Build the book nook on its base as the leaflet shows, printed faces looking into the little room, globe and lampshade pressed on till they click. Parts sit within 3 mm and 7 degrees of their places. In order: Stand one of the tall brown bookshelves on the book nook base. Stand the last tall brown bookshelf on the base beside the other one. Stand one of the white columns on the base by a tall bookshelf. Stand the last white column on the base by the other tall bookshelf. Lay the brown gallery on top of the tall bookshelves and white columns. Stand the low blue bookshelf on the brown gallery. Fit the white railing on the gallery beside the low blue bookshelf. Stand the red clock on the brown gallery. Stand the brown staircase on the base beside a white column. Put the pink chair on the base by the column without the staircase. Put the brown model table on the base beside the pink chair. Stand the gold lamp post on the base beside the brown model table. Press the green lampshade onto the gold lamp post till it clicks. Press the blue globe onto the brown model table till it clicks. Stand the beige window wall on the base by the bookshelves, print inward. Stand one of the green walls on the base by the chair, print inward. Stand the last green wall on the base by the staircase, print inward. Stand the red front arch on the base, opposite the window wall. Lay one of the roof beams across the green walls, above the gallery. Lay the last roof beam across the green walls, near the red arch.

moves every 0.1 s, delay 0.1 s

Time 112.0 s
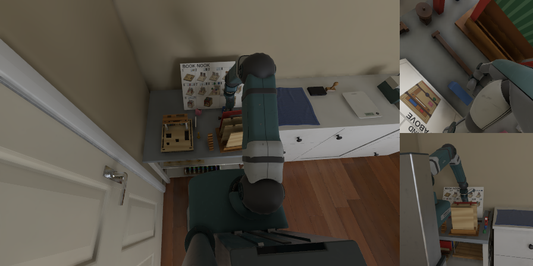C560 R543700420490580559514560421051t514505626i523570599m505572605e541578348 E497561

Rt502523498
Rt503518498
hold
Rt501505499
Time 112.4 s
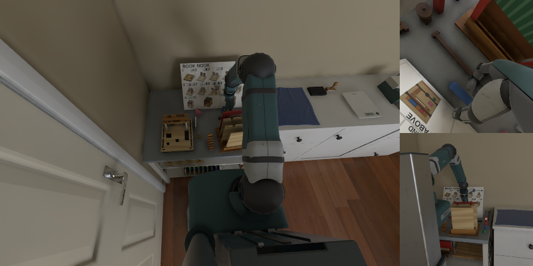C560 R543700420490580559514560421023t514533625i523570599m505572605e541578348 E497561

hold
hold
R500512500
R500523500
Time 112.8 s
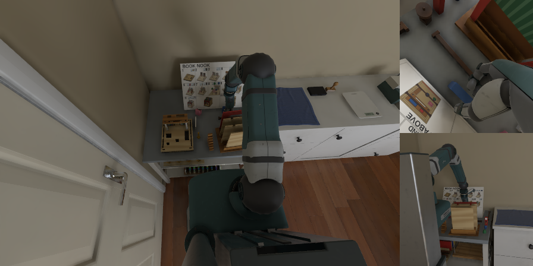C560 R543701420490580559514560421018t515538624i523570599m505572605e541578349 E497561

R500523501
R500517501
R500510501
R500505502
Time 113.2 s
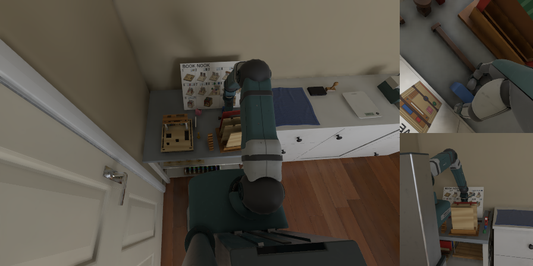C560 R543710420490580559514560421018t515538624i523570599m505572605e541585351 E497561

R500503501
hold
hold
Rt502510497
Rt502511496
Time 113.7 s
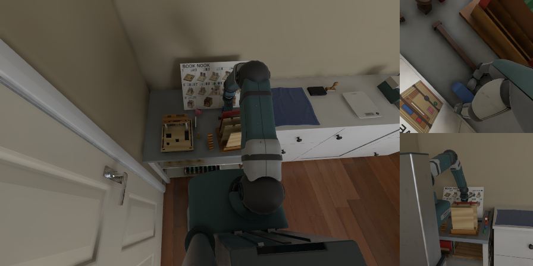C560 R543711421490580559514560421018t515538624i523570599m505572605e541587352 E497561

Rt502511496
Rt502511495
Rt502511495
hold
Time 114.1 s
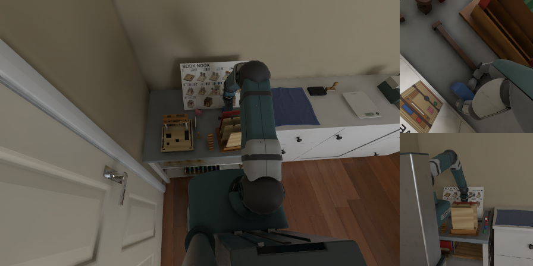C560 R543711421490580559514560421011t517546622i523571599m505573605e541586352 E497561

hold
hold
hold
R500497501
R500492501
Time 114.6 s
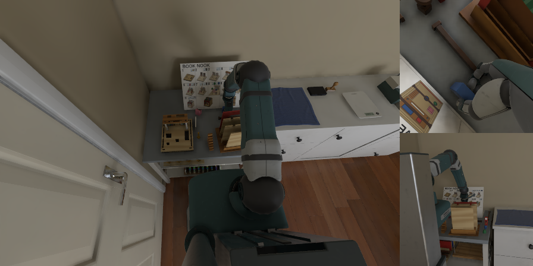C560 R543711421490580559514560421011t517546621i523571600m505574605e541586352 E497561

R500488500
R500488499
R500492500
hold
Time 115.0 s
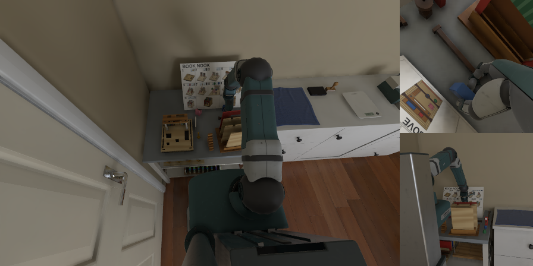C560 R543706421490580560514560421011t517547621i523572600m505574605e541583350 E497561

hold
R498494499500495500500
R495488498500488500500
R492487497500481500500
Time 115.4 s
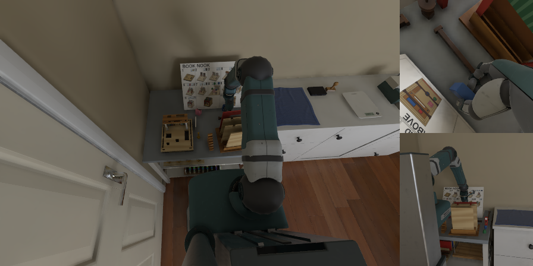C560 R543704420486580559518560422011t517547621i523572600m505574605e541582350 E497561

R490490496499475500500
R488492496499472500500
R487493496499470500500
R487494495500468500500
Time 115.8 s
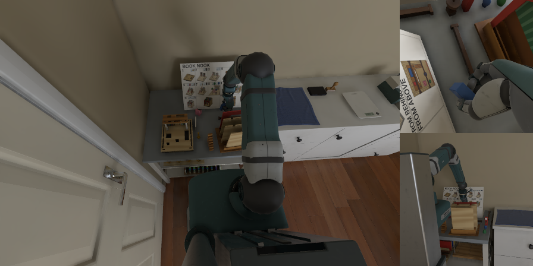C560 R537700418465580549546560434011t517547621i523572600m505574605e540577348 E497561

R487494495500468500500
R486494495499469500500
R486495495499469500500
R487495496500468501500
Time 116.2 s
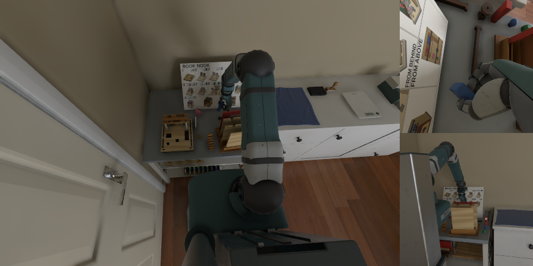C560 R530697415447580526571560463011t517547621i523572600m505574605e539575347 E497561

R487494496500468501500
R487494495500469501500
R486495495499469501500
R486495495499469501500
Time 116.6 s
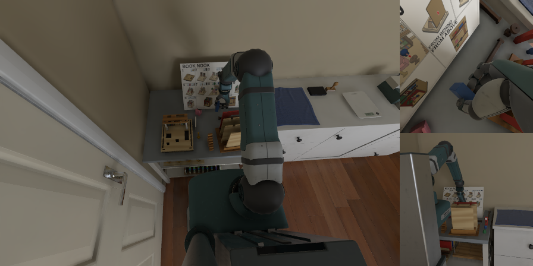C560 R524695412440580498580560500011t517547621i523572600m505574605e537574346 E497561

R487495496500468501500
R487494495500468501500
R486494495499469501500
R486495496499469501500
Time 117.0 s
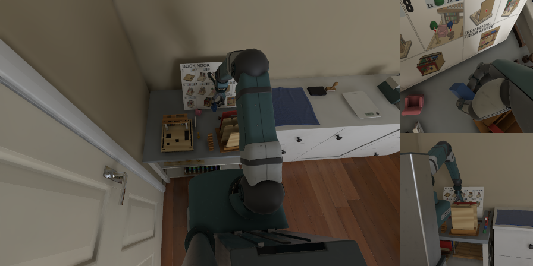C560 R518693409447579469570561536011t517547621i523572600m505574605e534574346 E497561

R487495495499468501500
R487495495500468501500
R487494495500469501500
R487494495499469501500
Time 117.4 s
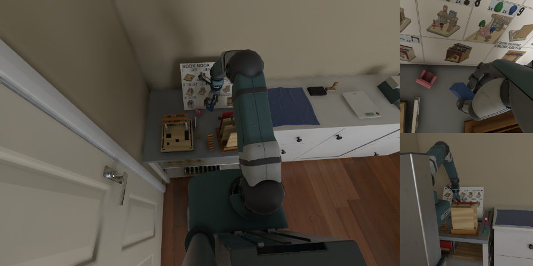C560 R513690406467578448545562564011t517547621i523572600m505574605e531574346 E497561

R487495495499469501500
R487495496500469501500
R487495495500468501500
R487495495499468501500
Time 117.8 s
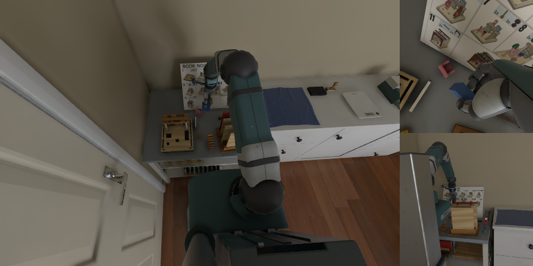C560 R508688403494578437509563577011t517547621i523572600m505574605e527574345 E497561

R488495496499471501500
R493497497499482501500
R498499499
hold
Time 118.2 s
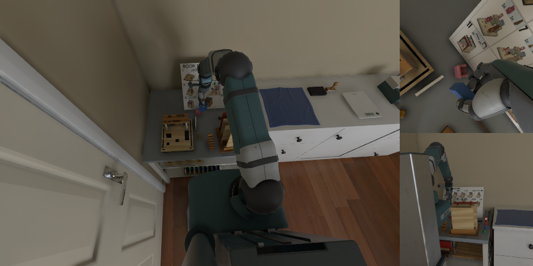C560 R505687402515577438482564575011t517547621i523572600m505574605e523574345 E497561

hold
R495498497500487501500
R489495495500473501500
R486494495499469501500
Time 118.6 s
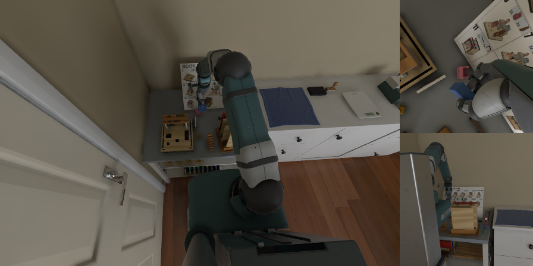C560 R504686401523577441472564572011t517547621i523572600m505574605e522574344 E497561

R487495495499469501500
R488496494499469501500
R488495494499469501500
R487495494499468501500
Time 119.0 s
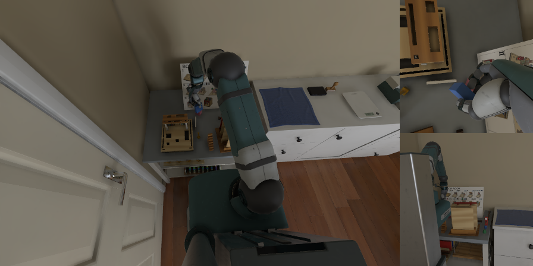C560 R499684399547577457441564549011t517547621i523572600m505574605e517574343 E497561

R487495495499469501500
R488495495499469501500
R488495494499469501500
R487494494499469501500
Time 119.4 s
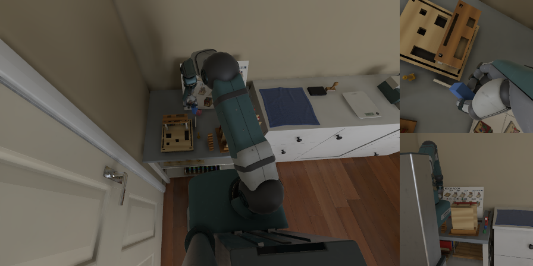C560 R494682398560578482424563515011t517547621i523572600m505574605e513572340 E497561

R488494495499469501500
R488495495498469501500
R488495494498469501500
R488495494499468502500
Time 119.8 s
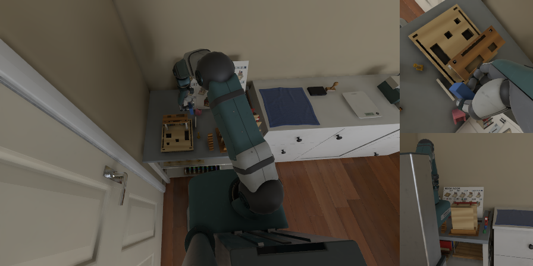C560 R488679397561579510424561477011t517547621i523572600m505574605e509570337 E497561

R488495494499469502500
R488495494498469501500
R488494495498469502500
R488495495499469502500
